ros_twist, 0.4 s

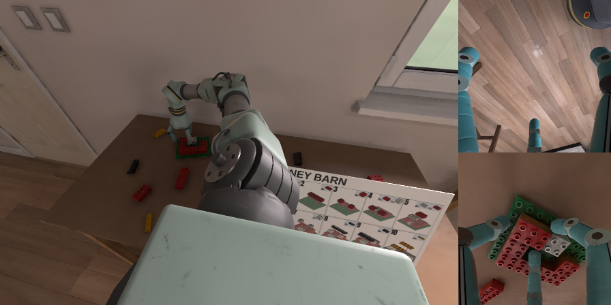R 380 -670 794, 0 0 -100, -94 -34 0, 57, tips 0 -44 146, 28 16 146, -28 16 147. L 50 606 1086, 0 0 -100, 0 -100 0, 142, tips 0 82 147, 71 -41 147, -71 -41 147. Base. Head -78 47. Camera 41 -79 1401, 14 -66 -73, -98 -21 0

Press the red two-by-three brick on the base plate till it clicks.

right_twist: {linear: {x: 0.010, y: 0.002, z: 0.035}, angular: {x: 0.00, y: 0.00, z: 0.00}}
right_gripper: {position: 0.056}
right_thumb: {thumb_x: 0.000, thumb_y: 0.000, thumb_z: 0.000}
right_index: {index_x: 0.000, index_y: 0.000, index_z: 0.000}
right_middle: {middle_x: 0.000, middle_y: 0.000, middle_z: 0.000}
left_twist: {linear: {x: 0.000, y: 0.000, z: 0.000}, angular: {x: 0.00, y: 0.00, z: 0.00}}
left_gripper: {position: 0.142}
left_thumb: {thumb_x: 0.000, thumb_y: 0.000, thumb_z: 0.000}
left_index: {index_x: 0.000, index_y: 0.000, index_z: 0.000}
left_middle: {middle_x: 0.000, middle_y: 0.000, middle_z: 0.000}
cmd_vel: {linear: {x: 0.000, y: 0.000}, angular: {z: 0.000}}
head: {pan: 0.00, tilt: 0.00}
